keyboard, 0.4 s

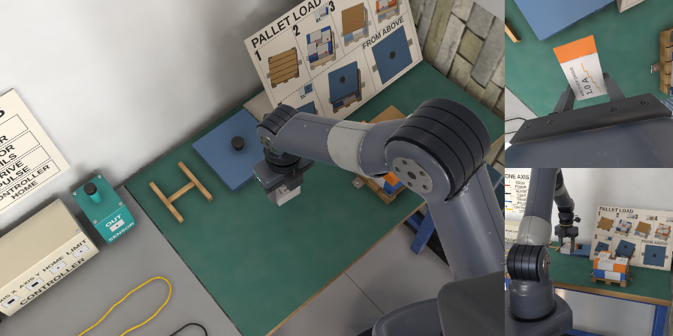R -8 1024 523, 0 100 0, 84 0 54, 53. Camera 1108, -6 87 49, 100 7 0

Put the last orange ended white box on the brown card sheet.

> d37 r24 w28 k1 e17 x10
